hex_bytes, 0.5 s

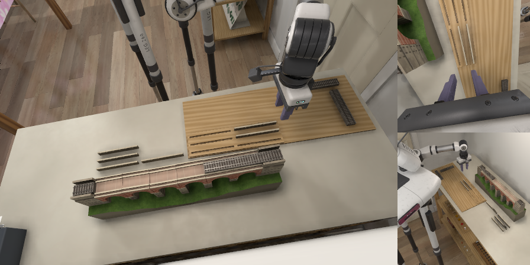R 166 515 339, 1 100 -1, -13 1 99, 35. Base. Camera 670, -10 87 48, 99 12 0

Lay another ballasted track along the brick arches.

3CFB53A2E7EE80181EAE5800800800
